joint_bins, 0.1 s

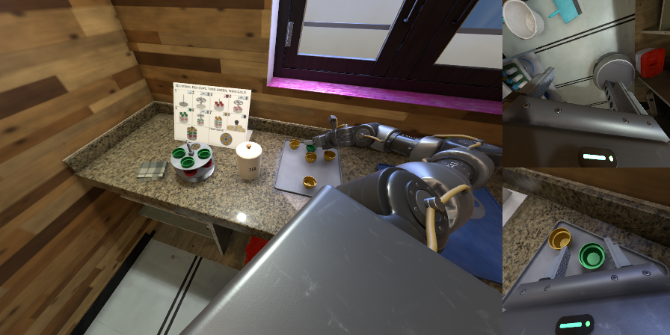R joints 117 113 -131 97 -24 -12 -95, 393 -746 72, 72 -26 -64, -34 -94 0, 64. L joints -9 125 8 133 -63 23 144, 338 458 242, 0 0 -100, 0 -100 0, 110. Torso joints 730. Base. Head -43 47. Camera 108 -55 601, 50 -47 -73, -68 -73 0

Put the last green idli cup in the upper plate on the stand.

129 127 121 126 134 129 127 149 128 128 128 128 128 128 128 255 128 128 128 128 128 128
